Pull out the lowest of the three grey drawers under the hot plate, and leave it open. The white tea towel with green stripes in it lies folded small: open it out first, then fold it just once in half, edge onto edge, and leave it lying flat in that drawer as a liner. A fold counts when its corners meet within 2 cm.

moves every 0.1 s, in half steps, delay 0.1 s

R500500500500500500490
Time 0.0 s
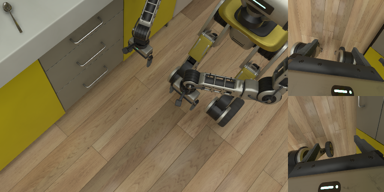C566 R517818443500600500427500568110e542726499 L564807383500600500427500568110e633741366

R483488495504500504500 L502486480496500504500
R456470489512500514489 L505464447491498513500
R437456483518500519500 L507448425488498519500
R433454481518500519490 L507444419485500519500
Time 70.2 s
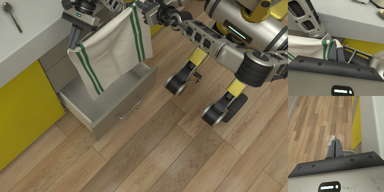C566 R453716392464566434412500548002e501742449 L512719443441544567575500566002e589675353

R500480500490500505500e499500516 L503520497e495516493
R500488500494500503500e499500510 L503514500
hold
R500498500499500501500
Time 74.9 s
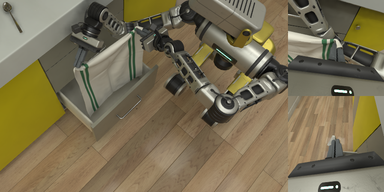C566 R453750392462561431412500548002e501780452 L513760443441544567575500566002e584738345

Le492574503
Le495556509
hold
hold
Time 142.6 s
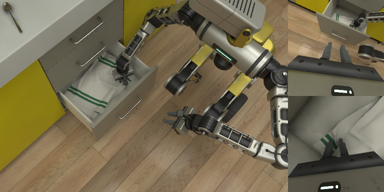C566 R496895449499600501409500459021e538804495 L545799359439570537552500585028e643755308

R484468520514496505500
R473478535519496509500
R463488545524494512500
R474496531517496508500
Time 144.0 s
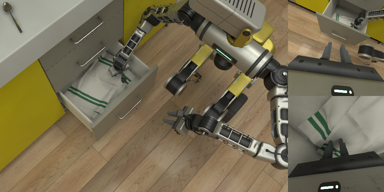C566 R487896460489598518415500447021e534802495 L545799359439570537552500585028e643755308

R500506500
hold
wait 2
R500502500
hold
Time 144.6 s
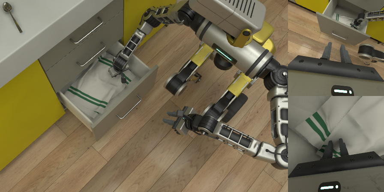C566 R487897460489598518415500447021e534802494 L545799359439570537552500585028e643755308

R500504500
hold
R500504500
R499504501500500500493
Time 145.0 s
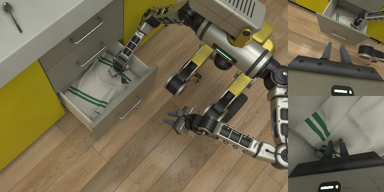C566 R487898460489598518415500447021e534803494 L545799359439570537552500585028e643755308

hold
hold
hold
R501502501500498500495
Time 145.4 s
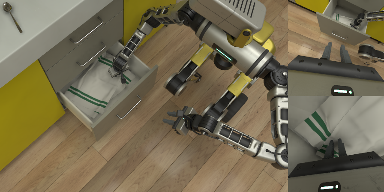C566 R487898461489598517415500447014e534803494 L545799359439570537552500585028e643755308

hold
R500504500501500501495
hold
hold
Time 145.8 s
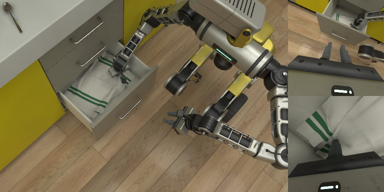C566 R487898461488598518415500447000e534803494 L545799359439570537552500585028e643755308

hold
hold
hold
hold
R500502500
hold
hold
R500504500
hold
hold
hold
hold
R500502500
hold
hold
R500504500
hold
hold
hold
hold
hold
R500502500
hold
hold
R500504500
hold
hold
hold
hold
R500502500
hold
hold
R500504500
hold
hold
hold
hold
hold
R500502500
hold
hold
R500504500
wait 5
R500502500
hold
hold
R500494500
R500490500500500500522
R500492500
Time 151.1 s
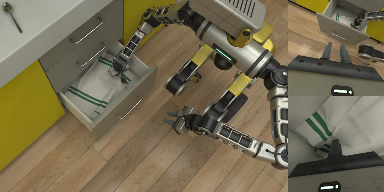C566 R487897461488598518415500447000e534802494 L545799359439570537552500585028e643755308

hold
hold
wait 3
R500506500
R500512500
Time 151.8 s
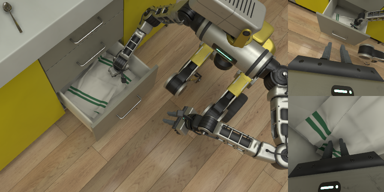C566 R487897461488598518415500447022e534802494 L545799359439570537552500585028e643755308

R501510499
R500504500
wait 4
R500504500
hold
hold
hold
R500504500499500499490
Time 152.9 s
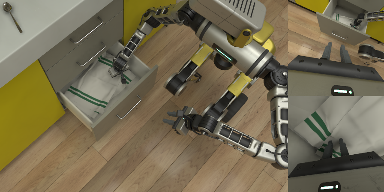C566 R487898461489598518415500447022e534803494 L545799359439570537552500585028e643755308

R500504500499500499490
hold
hold
R501504501500500500496
hold
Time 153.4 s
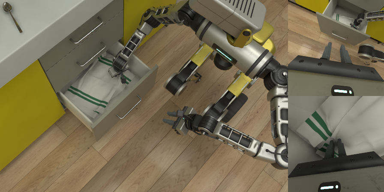C566 R487898461489598518415500447012e534803494 L545799359439570537552500585028e643755308

hold
hold
R500504500501500501495
hold
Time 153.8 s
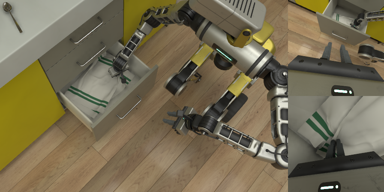C566 R487898461489598518415500447002e534803494 L545799359439570537552500585028e643755308

hold
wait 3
R500490494494504497500
R501478487488508495500
R502470483486510492500
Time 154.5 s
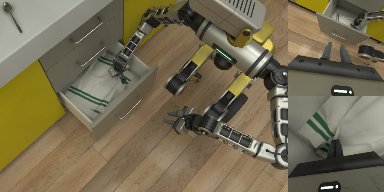C566 R487896460490598516414500448002e533802495 L544799359439570537552500585028e643755308

R505470477484510491500
R507470469480512489500
R510472463480514489500
R510480460480516489500
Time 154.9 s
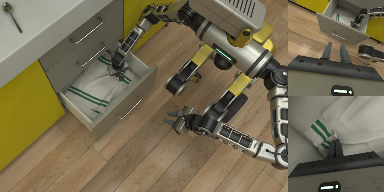C566 R488890454498600503410499456002e533799498 L545799359439570537552500585028e643755308

R508492461483518492500
R510508466487518493500
R509520470490514496500
R505526477494512497500
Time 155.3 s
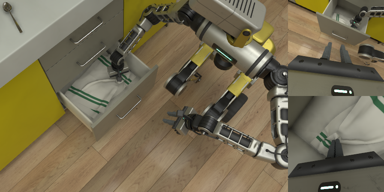C566 R490889446503600492406500467002e535802495 L545799359439570537552500585028e643755308

R506526484497510500500
R504524490499508501500
R504524493500506500500
hold
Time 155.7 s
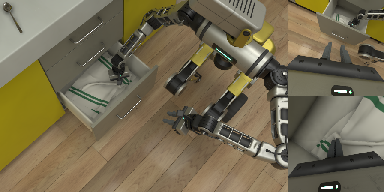C566 R491894443503599489404500473002e536805492 L545799359439570537552500585028e643755308

R501504499
hold
hold
R490502507504490501500
R481504515507478504500
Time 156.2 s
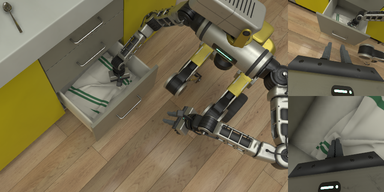C566 R492896443503599490403500474002e536806491 L545799359439570537552500585028e643755308

R477504519509472503500
R479504516509474503500
R486502509506484503500
R494500503
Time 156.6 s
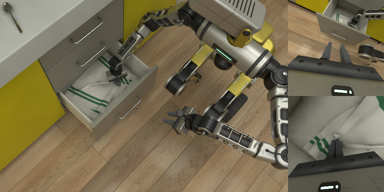C566 R487897446502600496410500456002e532804489 L545799359439570537552500585028e643755308

hold
hold
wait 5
R511500497500504500500
R521500492500508500500
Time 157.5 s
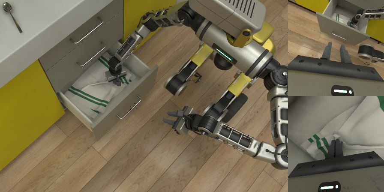C566 R487897446502600497410500457002e532804490 L545799359439570537552500585028e643755308

R525502491500510500500
R524502492500510500500
R521500495500508500500
R515500495500506500510
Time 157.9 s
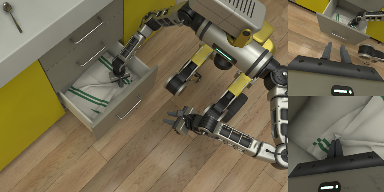C566 R492897445501600497407500462002e534805491 L545799359439570537552500585028e643755308

R508502497500502500506
R503502497500500500508
hold
hold
